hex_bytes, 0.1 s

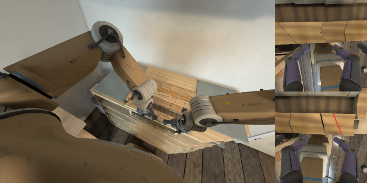R 208 558 177, 3 98 22, 90 7 -43, 71, tips 0 -45 146, 0 43 147. L 59 559 248, 16 98 15, 90 -8 -43, 65, tips 0 41 146, 0 -40 146. Base. Camera 607, 0 78 63, 100 0 0

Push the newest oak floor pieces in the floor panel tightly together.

81E80082E8008008006E18008008008008008008257FD8358008008007A7800800800800800800800800800
